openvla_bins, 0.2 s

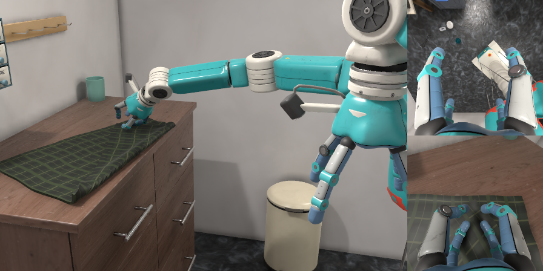R -239 -50 1323, -57 44 70, 81 42 40, 33, tips 0 -24 124, 23 0 123, 0 23 123, -23 0 123. L 186 73 502, 0 94 35, -51 -30 80, 126, tips 0 73 123, 73 0 123, 0 -73 123, -73 0 123. Camera 1249, 0 -94 -35

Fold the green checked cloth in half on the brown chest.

129 114 119 128 128 128 77 128 126 128 131 128 128 128 131 128 126 128 128 128 128 128 128 128 128 255 128 128 128 128 128 128 128 128 128 128 128 128
